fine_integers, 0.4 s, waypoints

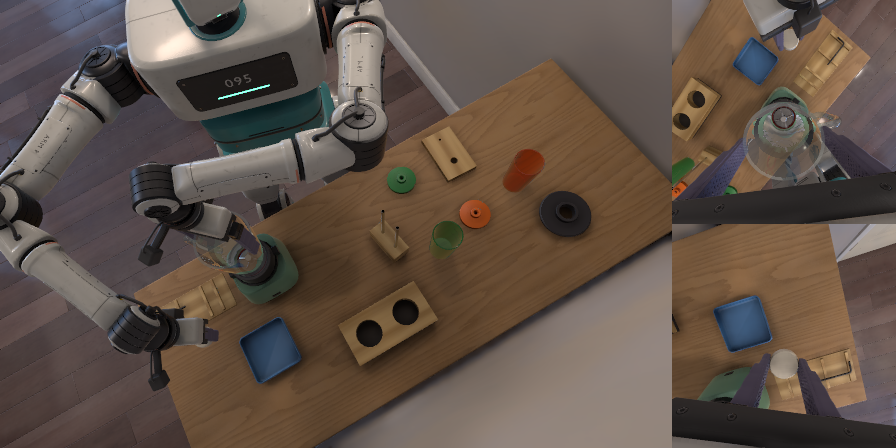R 531 -249 168, 0 0 -100, -15 -99 0, 44. L 376 -119 318, 0 0 -100, -46 -89 0, 119. Base. Camera 657 135 1067, -32 -4 -95, 22 97 -11
53072,-24894,16816,-31307,2417,8,4442,37638,-11930,31775,30483,-7448,-36,11924,0,0,0

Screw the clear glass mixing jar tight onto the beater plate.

53138,-24914,16764,-31306,2418,26,3457,37684,-11927,31775,30577,-7030,-4,12800,-23,5,5
